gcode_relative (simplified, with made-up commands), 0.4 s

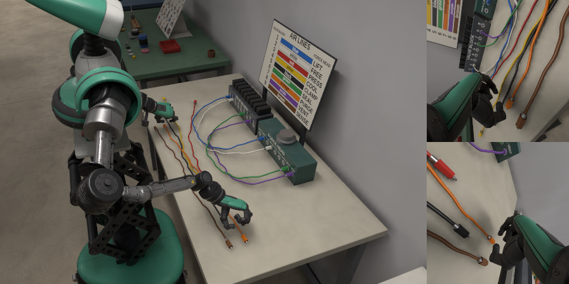R 344 -497 41, -1 -51 -86, 100 0 -1, 11, tips 18 28 106, 18 65 107, 7 43 74, -10 40 66, -21 39 60. L 279 216 36, 12 47 -87, -97 24 -1, 10, tips 17 -29 107, 18 -64 108, 6 -44 74, -10 -40 66, -21 -39 60. Base. Camera 6 -1169 982, 27 74 -61, 94 -35 0

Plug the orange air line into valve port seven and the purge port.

T1 G91 G1 X-2.4 Y-25.7 Z-3.6 A0.5 B0.4 C0.2 S10.9
T2 G91 G1 X0.0 Y0.0 Z0.0 A0.0 B0.0 C0.0 S10.5
